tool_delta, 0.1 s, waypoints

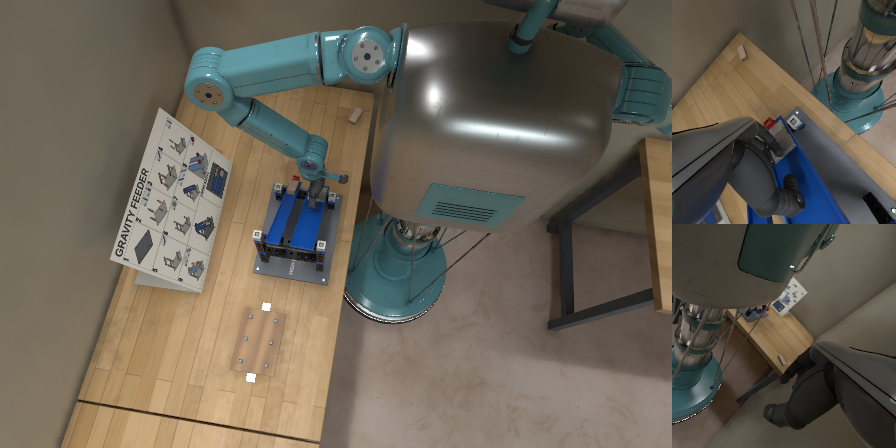R 505 969 798, 0 100 0, -100 0 0, 21, tips 15 22 125, 15 73 125, 6 43 74. L -6 1143 500, -12 81 -57, -13 -58 -80, 18, tips 17 -23 107, 17 -70 107, 6 -43 73. Base. Camera 1282, 4 93 36, 100 -5 0

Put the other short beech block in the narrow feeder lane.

R500500500500500500501t500500500i500500500m500500500 L500500490500500500499t500500500i500500500m500500501 B500500500
